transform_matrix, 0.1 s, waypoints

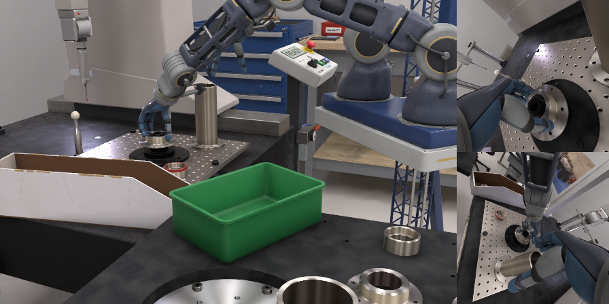R 536 -291 252, 0 0 -100, 100 0 0, 80, tips 13 -7 104, 18 85 105, 3 86 105, -10 86 102. L 736 -298 94, 0 0 -100, -47 89 0, 59, tips 13 -4 105, 18 -76 105, 3 -76 105, -11 -71 102. Camera 1032 1000 481, -34 -89 -32, -93 36 -1
right matrix: 0.000 1.000 -0.003 0.536 1.000 0.000 0.001 -0.291 0.001 -0.003 -1.000 0.252; gripper: 0.080; thumb: 0.013 -0.007 0.104; index: 0.018 0.085 0.105; middle: 0.003 0.086 0.105; ring: -0.010 0.086 0.102
left matrix: -0.885 -0.466 -0.002 0.736 -0.466 0.885 0.002 -0.298 0.001 0.003 -1.000 0.094; gripper: 0.059; thumb: 0.013 -0.004 0.105; index: 0.018 -0.076 0.105; middle: 0.003 -0.076 0.105; ring: -0.011 -0.071 0.102

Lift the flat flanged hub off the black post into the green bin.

right matrix: 0.000 1.000 -0.001 0.536 1.000 0.000 0.000 -0.290 0.000 -0.001 -1.000 0.253; gripper: 0.072; thumb: 0.013 0.000 0.105; index: 0.018 0.082 0.106; middle: 0.003 0.084 0.105; ring: -0.011 0.083 0.102
left matrix: -0.885 -0.467 0.000 0.740 -0.467 0.885 0.000 -0.289 0.000 0.000 -1.000 0.134; gripper: 0.044; thumb: 0.016 -0.044 0.095; index: 0.017 -0.053 0.103; middle: 0.004 -0.062 0.103; ring: -0.010 -0.066 0.102
